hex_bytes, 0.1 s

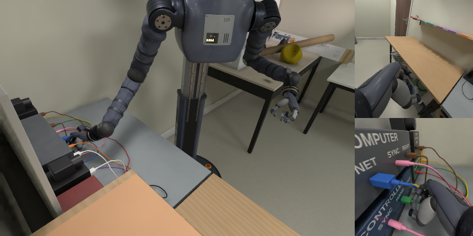R -460 738 704, -51 74 -44, -72 -8 69, 0, tips 17 36 105, 19 52 108, 7 45 62, -10 42 56, -22 42 51. L 459 518 734, -68 64 -35, -45 0 89, 11, tips 18 -29 107, 17 -65 108, 6 -43 74, -10 -40 66, -21 -39 59. Base. Camera 786, 4 59 81, 100 -6 0

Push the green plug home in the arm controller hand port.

7EA7FE7ED800800800FFF800800800800800800800800800800800800800800800800800800800800800E2F800800800800800800800800800800800800800800800800800800
